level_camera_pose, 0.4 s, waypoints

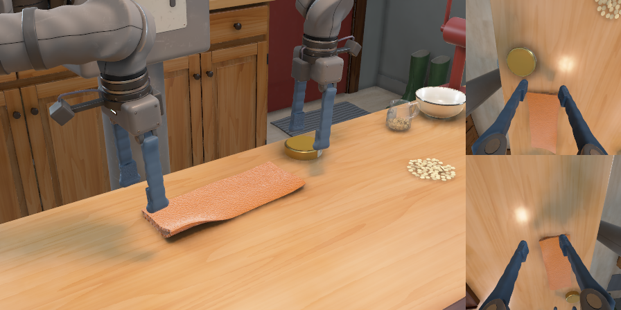R -140 436 744, 4 100 9, -60 -4 80, 70. L 145 465 1005, -5 100 2, 46 4 -89, 70. Camera 548, 0 46 89, 100 1 0
R465609436504600509440496580070 L536616501495600502546504411070

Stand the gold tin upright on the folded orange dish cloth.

R447603435507600505440500580112 L537619521500600500537500407112
